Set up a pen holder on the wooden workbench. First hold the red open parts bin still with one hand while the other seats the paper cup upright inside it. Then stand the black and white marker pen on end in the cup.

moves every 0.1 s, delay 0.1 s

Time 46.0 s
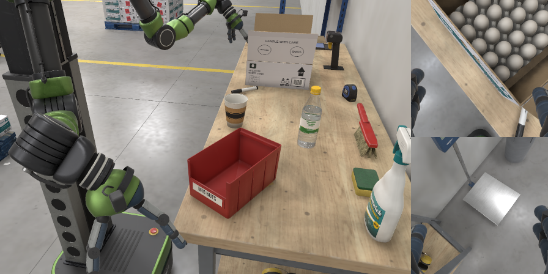C531 R467612342531584455413505450126t500425646i512574647m488574647e404594434 L538612653535590524555500417126t500575645i512426647m488426647e447589600

R499499500 L499499500
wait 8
R500500500499499500500t500501500i500499500m500499500 L496499501t500499500i500501500m500501500
R505498501492495501500t500509500i500491500m500491500 L484498504500501500500t500496501i500503501m500503501
R512496502484489502500t500512500i500488500m500488500 L468497505500503500500t500484505i500512504m500512504
R520492504475482503500t500511500i500489500m500489500 L452496498500505499500t500496501i500502501m500502501
R526489506469477504500t500510499i500490499m500490499 L444496485500508499500t500486504i500511503m500511503
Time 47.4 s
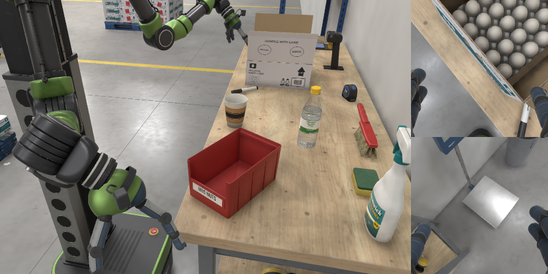C531 R469611342533580449417499444112t500435646i512564647m488564647e404594436 L533612654536590523554500416118t500567648i512432649m488432649e443591599

R531486510465474505500t500511500i500489500m500489500 L449497462500511499500t500505497i500497498m500497498
R534484514462471506500t500511500i500489500m500489500 L461498441500514500500t500496501i500503501m500503501
R537483519460470506500t500512500i500488500m500488500 L472499425500516500500t500483502i500512502m500512502
R537482524460469507500t500511500i500489500m500489500 L479500417500516500500t500502499i500499499m500499499
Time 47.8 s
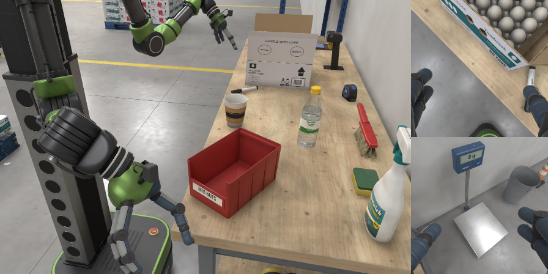C531 R481606345548557433439466428084t500449646i512550647m488550647e404596441 L518611639540590519542500409107t500561649i512436650m488436650e433596589

R537481530460468506500t500511500i500489500m500489500 L484501414500516500500t500494501i500505501m500505501
R536480535460468507500t500511500i500488500m500488500 L486502414499516499500t500515495i500490496m500490496
R534481540460467507500t500512500i500488500m500488500 L491504414499517499500
R533482544460467507500t500508500i500493500m500493500 L495505414499518499500
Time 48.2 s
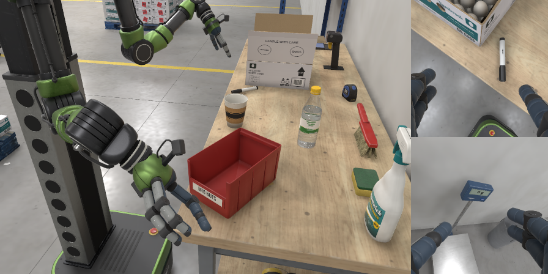C531 R492600353565535432463436432060t500461646i512538647m488538647e403597448 L514611616543590513528500404110t500563648i512436649m488436649e423599577

R531484549461467507500t500510498i500493499m500493499 L500506414499519499500
R530486552461467507500t500503500i500497500m500497500 L503507414499520499500
R527489556461467507500t500509498i500493499m500493499 L506508414499520499500
R524492558461467507500t500519494i500484496m500484496 L507508414499520499500
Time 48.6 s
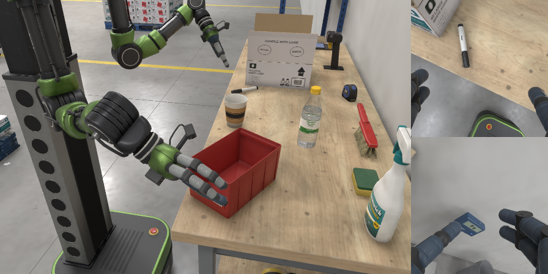C531 R502595368584515448490410457044t500470645i512531646m488531646e401599453 L514613590545589504509500400122t500570645i512431646m488431646e416600572

R519495561461466508500t500504499i500497499m500497499 L507508415499520499500
R516498562461466508500t500494502i500503501m500503501 L507508418499519499500
R512501563461466509500 L506507424499518499500
R509504563462466509500 L506507431499516499500
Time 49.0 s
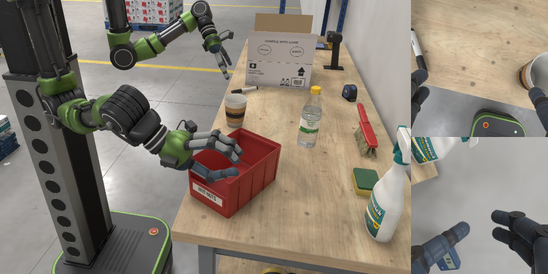C531 R510593390598507481508400502037t500473645i512527646m488527646e398599458 L517616561545589494486500401122t500570645i512431646m488431646e415600572

R504508563462466509500 L505506440499514499500
R500511562462466509500 L505505448499512499500
R496513560462467509500 L504504458499510499500
R493515557461467509500 L502503467499508499500
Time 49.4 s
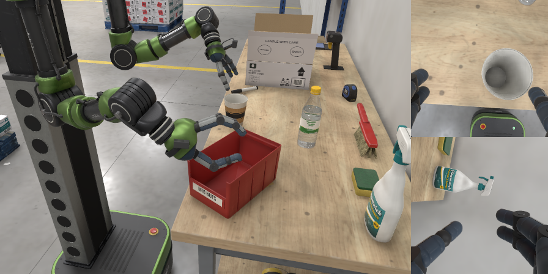C531 R511596410598516512509411545041t500470646i512528647m488528647e394600462 L518618544545589488473500404122t500570645i512431646m488431646e418600572

R489517554461467509500 L501501479
R485520550461466509500
R482521545462467510500
R480522541462467510500
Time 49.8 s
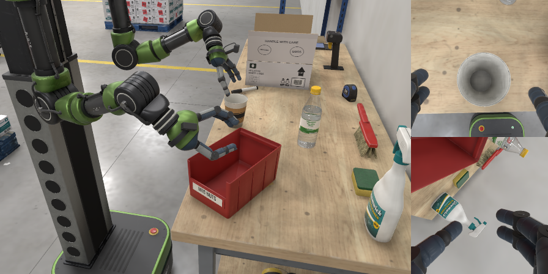C531 R507603426587536534495438578041t500470646i512528647m488528647e389600466 L519618538545588486469500405122t500570645i512431646m488431646e419600572

R477522536461467510500
R476522531461467510500
R474521525461468510500
R474520520462469510500
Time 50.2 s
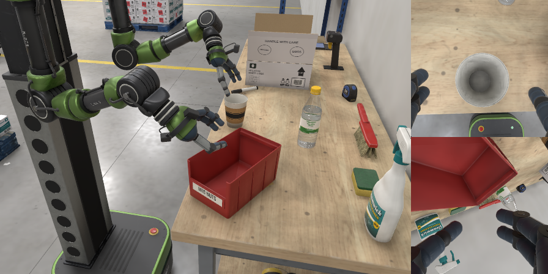C531 R500610437568561541470472591041t500470646i512528647m488528647e384599468 L519618538545588485469500405122t500570645i512431646m488431646e419600572

R474517515464471509500
R476514510467474509500
R479511506471478507500
R482508503475481506500
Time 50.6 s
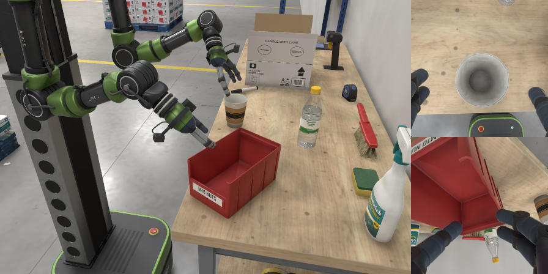C531 R493615440551579534448498585041t500470646i512528647m488528647e380599469 L519618538545588485469500405122t500570645i512431646m488431646e419600572

R486506501480484505500
R488504500484487505500
R492502500489492503500
hold
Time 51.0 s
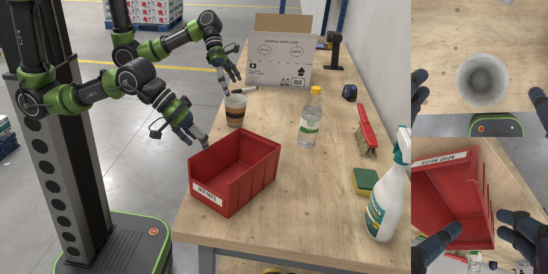C531 R489618440542588523434512574041t500470646i512528647m488528647e377598470 L519618538545588485469500405122t500570645i512431646m488431646e419600572

hold
R499500500499499500500
hold
hold
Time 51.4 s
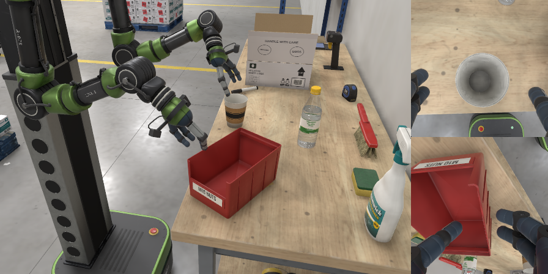C531 R488618440540589521432514572041t500470646i512528647m488528647e377598470 L519618538545588485469500405122t500570645i512431646m488431646e419600572

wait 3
R498499501
L498499500
hold
R498499501
hold
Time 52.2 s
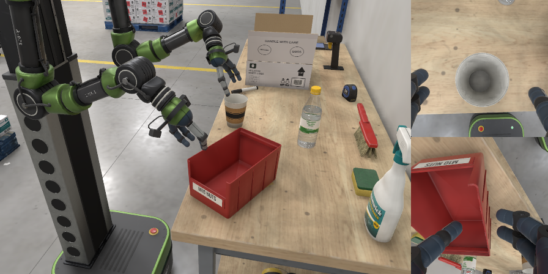C531 R488618440540589521432514572041t500470646i512528647m488528647e376598470 L519618538545588485469500405122t500570645i512431646m488431646e419600572

hold
R499511499 L501509497
R500522497 L502519493
R500530496 L504528492
R500530496 L505532493
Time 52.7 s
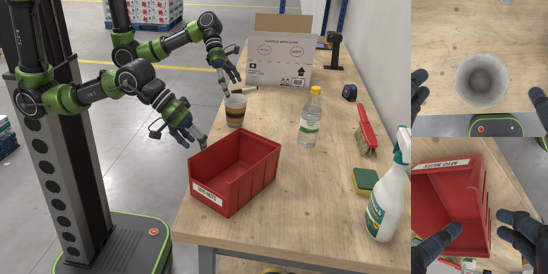C531 R488622440540589521431514571041t500470646i512528647m488528647e375598470 L519622537545588485469500405122t500570645i512431646m488431646e418600572

R500526497 L506532495
R500521497 L505529497
L504523498
R499506499 L503517499500500500500
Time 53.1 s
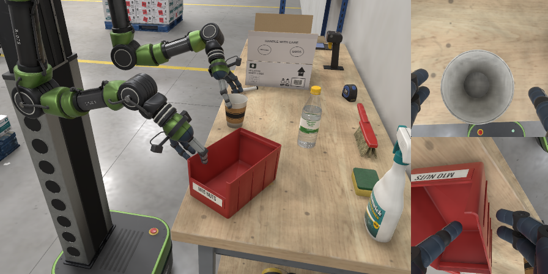C531 R488630439540589521432514572041t500470646i512528647m488528647e374598471 L521631535545588485469500405122t500570645i512431646m488431646e418600572

L501510500
hold
hold
hold
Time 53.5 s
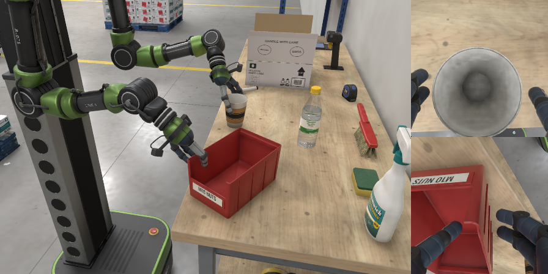C531 R488631439540589521432514572041t500470646i512528647m488528647e374598471 L522635535545588485469500405122t500570645i512431646m488431646e418600572

hold
Rt500505500i500495500m500495500 Lt500491500i500509500m500509500
Lt500487500i500513500m500513500
Rt500505500i500495500m500495500 Lt500488500i500512500m500512500
Rt500505500i500495500m500495500 Lt500488500i500512500m500512500
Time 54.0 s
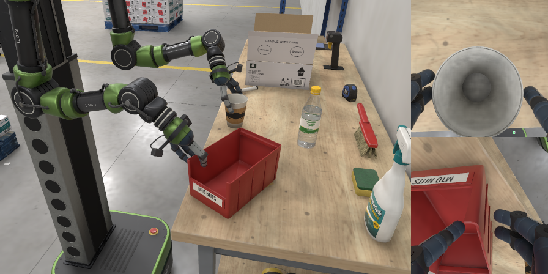C531 R488631439540589521432514572032t500475646i512524647m488524647e374598471 L522635535544588485469500405099t500559645i512442647m488442647e418600572

Rt500505500i500495500m500495500 Lt500489500i500512500m500512500
Rt500505500i500495500m500495500 Lt500496500i500503500m500503500
Rt500505500i500495500m500495500 Lt500498500i500502500m500502500
Rt500505500i500495500m500495500 Lt500497500i500502500m500502500
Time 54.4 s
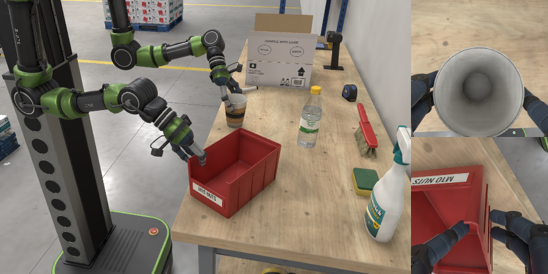C531 R488631439540589521432514572021t500480646i512519647m488519647e374598471 L522635535544588485469500405084t500551645i512450647m488450647e418600572

Rt500505500i500495500m500495500 Lt500491500i500507500m500507500
Rt500505500i500495500m500495500 Lt500498500i500501500m500501500
Rt500505500i500495500m500495500 Lt500494500i500505500m500504500
Rt500505500i500495500m500495500 Lt500490500i500509500m500508500
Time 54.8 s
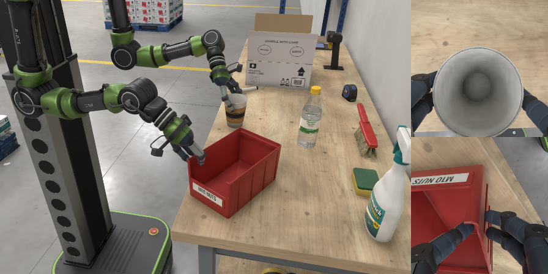C531 R488631439540589521432514572009t500487646i512513647m488513647e374598471 L522635535544588485469500405078t500547645i512452646m488453647e418600572

Rt500505500i500495500m500495500 Lt500488499i500511500m500509500
Rt500505500i500495500m500500499 Lt500488499i500511500m500510500
Rt500505500i500494500m500501500 Lt500492500i500508500m500507500
Rt500501500i500499500m500499500 Lt500495500i500506500m500505500
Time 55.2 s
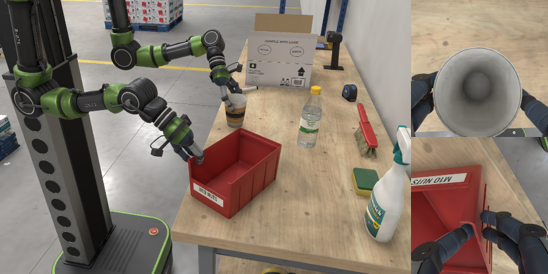C531 R488631439540589521432514572002t500492646i512509648m488511647e374598471 L522635535544588485469500405074t500545645i512453647m488455647e418600572

Rt500505498i500496498m500495499 Lt500497500i500504500m500503500
Rt500509495i500492496m500491497 Lt500498500i500503500m500502500
Rt500512494i500489495m500490496 Lt500499500i500502500m500501500
Rt500511494
Rt500512494i500489495m500490496 L499495500t500499500
L499487500i500501500
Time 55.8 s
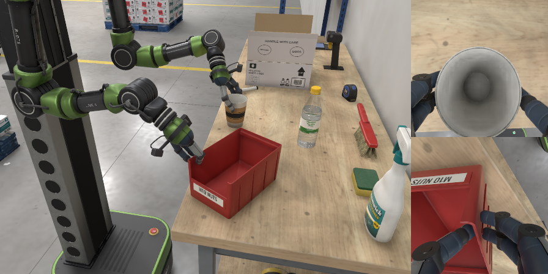C531 R488631439540589521432514572000t500493645i512508647m488509646e374598471 L522635535544588485469500405075t500546645i512453647m488454647e418600572

L499478498t500499500m500500499
L499470495
L499468492t500500501
L499469490
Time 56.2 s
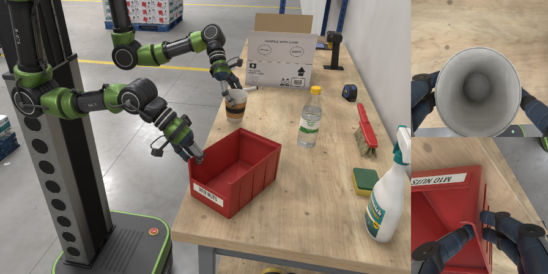C531 R488631439540589521432514572000t500493645i512508647m488508646e374598471 L522627534545588485469500405075t500546645i512453647m488454646e420600571

L499476491m500500501
L499485494t500499500
hold
Lt500497499i500502500m500502500
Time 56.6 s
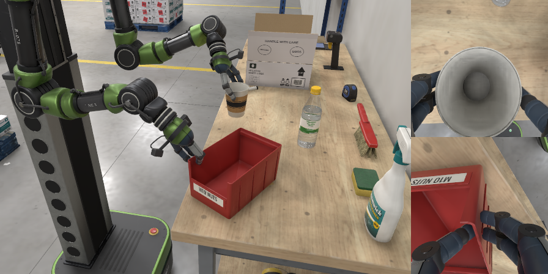C531 R488631439540589521432514572000t500493645i512508647m488508646e374598471 L522621532545588485469500405076t500547646i512453647m488454647e422599571

Lt500493499i500505500m500505500
hold
Lt500495500
L499494494t500498500i500504500m500503500
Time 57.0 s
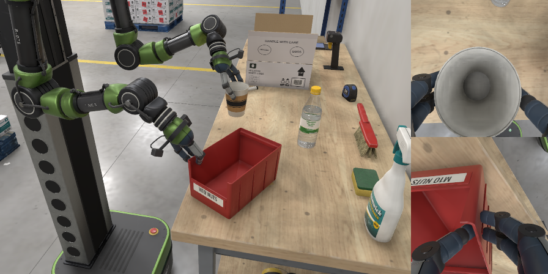C531 R488631439540589521432514572000t500493645i512508647m488508646e374598471 L522621532545588485469500405074t500545645i512453647m488454647e422599571

L498484483500501500500t500499500i500503500m500502500
L498471468i500502500
L498461456500502500500t500499500m500501500
L499453446500503500500
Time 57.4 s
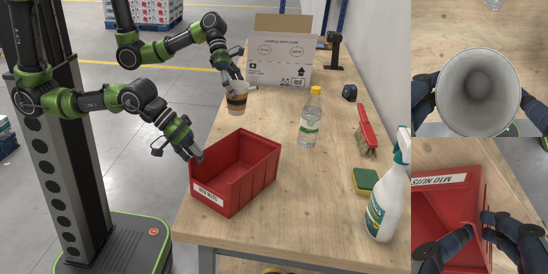C531 R488631439540589521432514572000t500493645i512508647m488508646e374598471 L522613522544588485468500405074t500546645i512454647m488455647e426599569

L499450440500503500500
L498452434500503500500t500499500
L497459428499504500500
L497470423499504500500i500501500
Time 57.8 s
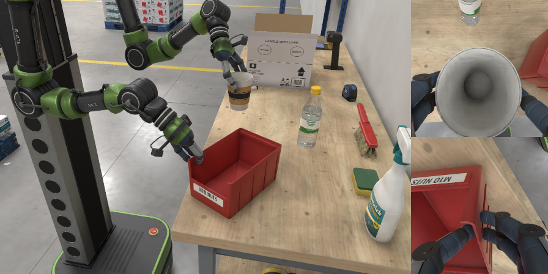C531 R488631439540589521432514572000t500493645i512508647m488508646e374598471 L522599501544589484464500407075t500546645i512454647m488455647e437596561

L497482419499504500500
L497492417499504500500
L497498416m500501500
L497501416499504499500m500500499
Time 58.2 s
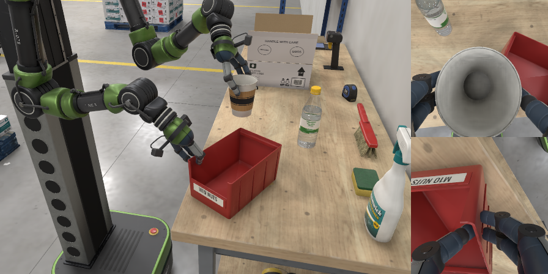C531 R488631439540589521432514572000t500493645i512508647m488508646e374598471 L521596479543589482461500408075t500546645i512454647m488455647e445592549

L498503416m500500499
L498512421499503499500m500501500
L498528429499503500500
L498546446m500501501
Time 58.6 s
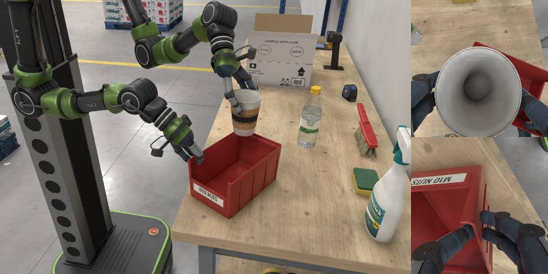C531 R488631439540589521432514572000t500493645i512508647m488508646e374598471 L521599454542589481459500409075t500546645i512453647m488454646e450586537

L498560467
L499565485
R499499502 L499564496
L499557501
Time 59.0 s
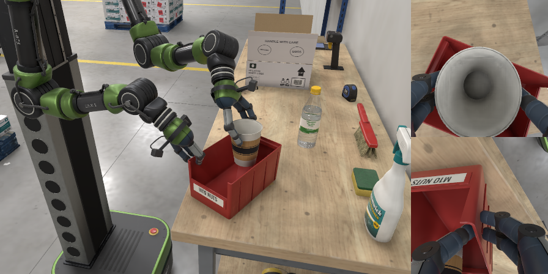C531 R488631438540589521432514572000t500493645i512508646m488508646e374598471 L521618444542589480458500409075t500546645i512453647m488454647e448586535

L499548503
L499539503
L499529503500500499500
L499519502
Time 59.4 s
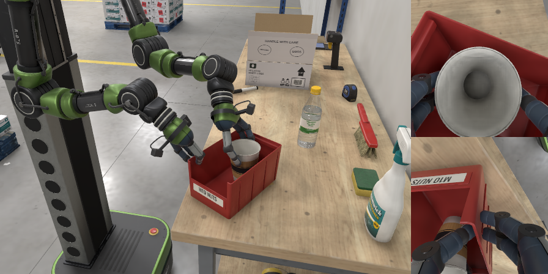C531 R488631439540589521432514572000t500493645i512508646m488508646e374598471 L521632445542588480458500409075t500546645i512453647m488454647e447587536

L499510501
L499504501
hold
hold
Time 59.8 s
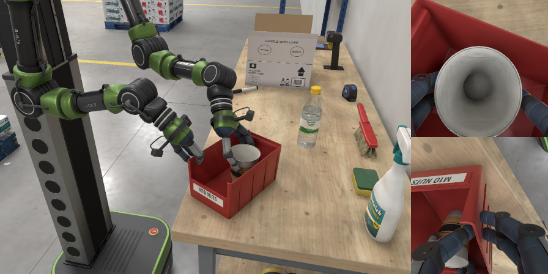C531 R488631439540589521432514572000t500493645i512508646m488508646e374598471 L521634445543588480458500409075t500546645i512453647m488454647e447587537

hold
hold
Rt500511495i500489495
L499500502
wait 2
Lt500499500i500501500
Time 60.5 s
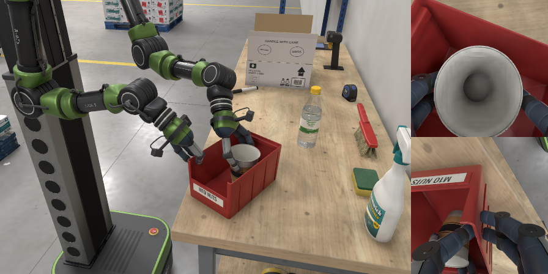C531 R488631439540589521432514572000t500493645i512508646m488508646e374598471 L521634445543588480458500409076t500546645i512453647m488454647e447587537

Lt500499500i500500501m500499500
Lt500502500i500498500m500498500
Lt500503500i500497500m500497500
Lt500505500i500496500m500496500
Lt500509500i500492500m500492500
Lt500509500m500492500
hold
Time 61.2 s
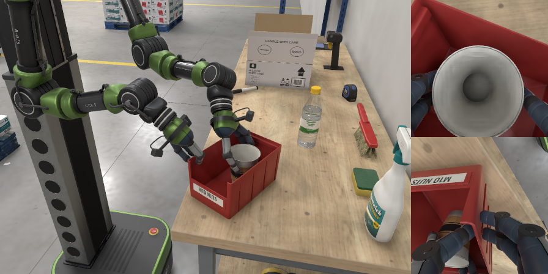C531 R488631439540589521432514572000t500493645i512508646m488508646e374598471 L521635445543588480458500409092t500555645i512446647m488447647e447587537

hold
hold
L499494501
L499486501
L498477502
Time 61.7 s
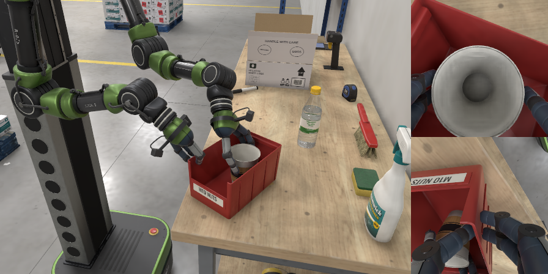C531 R488631439540589521432514572000t500493645i512508646m488508646e374598471 L521633445543588480458500409096t500558645i512444647m488444647e447587537

L498469502
L497466502
L497467502
L498473502
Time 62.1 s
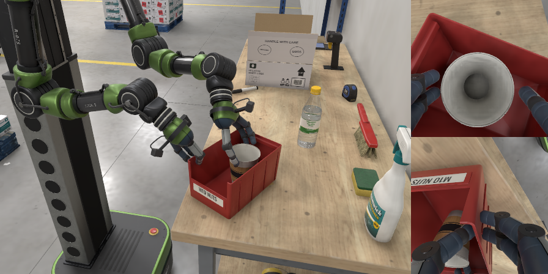C531 R488631439540589521432514572000t500493645i512508646m488508646e374598471 L520624445543588480457500409097t500558645i512444647m488444647e447587537

hold
L499491501
hold
hold
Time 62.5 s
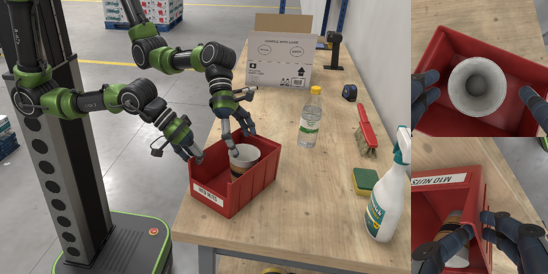C531 R488631439540589521432514572000t500493645i512508646m488508646e374598471 L520620445543588480458500409097t500558645i512444647m488444647e447587536

hold
hold
Rt500505498i500494498m500495499 L511496512502502494500t500491501i500508500m500507500
Rt500501500i500499500m500499500 L523493524504504488500t500487500i500511500m500511500
Rt500499500i500502500m500501500 L537489539507507480500t500488499i500511500m500511500
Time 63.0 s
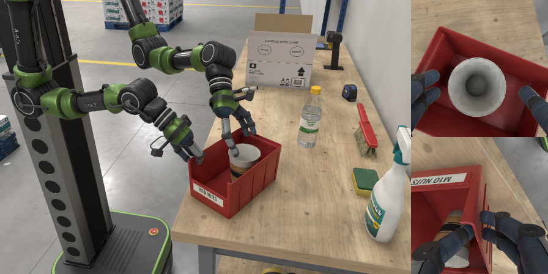C531 R488631439540589521432514572000t500492645i512508647m488509646e374598471 L521619446545587480457502410090t500554646i512447647m488447647e447587537

R499497501t500497500i500503500m500503500 L544486548509508476500t500489493i500511493m500511494
R499486501t500496499i500504499m500504499 L548483557512510473500t500488486i500512488m500511488
R498472500t500491500i500508500m500508500 L548480562515510471500t500488486i500512485m500512485
R491460494t500484500i500515500m500516500 L546477566517511470500t500489490i500511490m500511489
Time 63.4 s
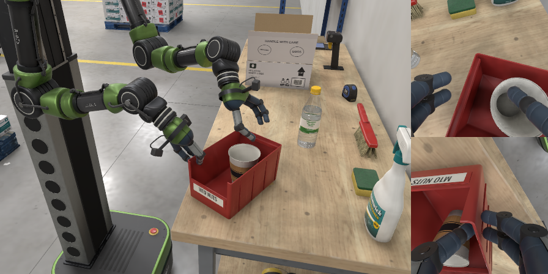C531 R488628439540589521432514572008t500488645i512513646m488513646e375598471 L537614463566573484451525416053t500536634i512465636m488465637e447590544

R482454487t500482500i500517500m500517500 L543475569519511470500t500490495i500510494m500511494
R474455481t500486500i500513500m500513500 L539474572522512471500t500499499i500499500m500499500
R470458478 L535473574524513471500t500496499i500504499m500504499
R470464479 L530474576528513473500t500497499
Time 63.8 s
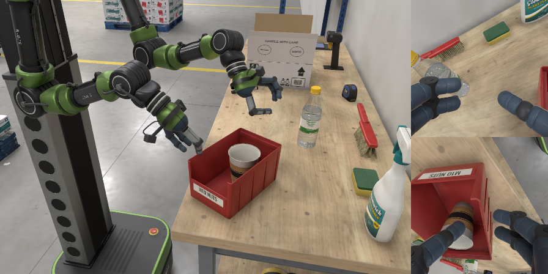C531 R483616434541589521432514572040t500471645i512528647m488528646e376598473 L550607482583555487454553429040t500529630i512471632m488471632e444593552

R473469481 L526475578530513475500t500493497i500506497m500506497
R477474484 L521478579534514477500t500499499i500501499m500502499
R481479487 L517483580536514480500t500496499i500503499m500503499
R487486492 L513490580539515484500t500502502i500500501m500500501
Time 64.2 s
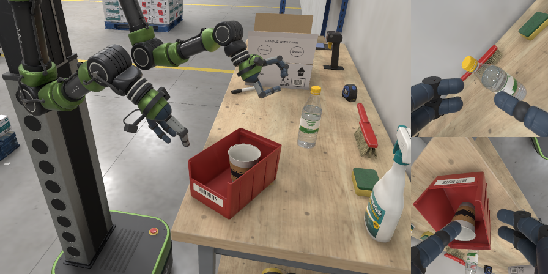C531 R475606428541589521432514572044t500469645i512530647m488530646e378598474 L558599506593535488463583458032t500524628i512475630m488475630e441595559

L510497580540515489500
L506507579541515494500
L503515577541515499500
L500525576541515505500
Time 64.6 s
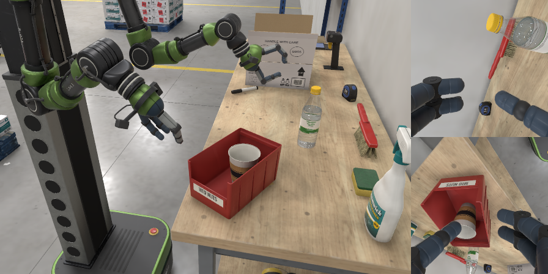C531 R473604427540589521432514572044t500469645i512530647m488530646e378598475 L562599530595529485471596502033t500526630i512476630m488475631e438597565

L497532576540515509500
L493539574538515514500
L489543573535515518500
L484545571532514521500
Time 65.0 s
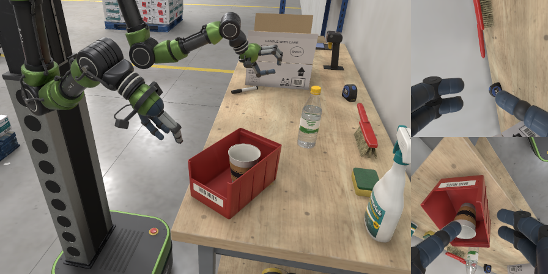C531 R473604427540589521432514572044t500469645i512530647m488530646e378598475 L561609554589544484467583546033t500526630i512475630m488475631e437597569

L479545570529514523500
L474544568527513525500
L470543566524513527500
L465541564521512529500
